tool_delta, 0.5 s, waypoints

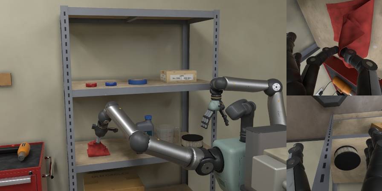R 419 434 1685, 0 100 0, -96 0 -27, 126, tips 0 -75 145, 23 74 147, 0 74 147, -23 74 147. L -278 520 1709, -29 72 63, -7 64 -77, 0, tips 0 20 144, 23 -79 144, 0 3 145, -23 -78 145. Camera 623, 0 15 99, 100 1 0

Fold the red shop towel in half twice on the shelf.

R500500500500500500500 L503499525494502502500t500476489i500501501m500531476r500500500
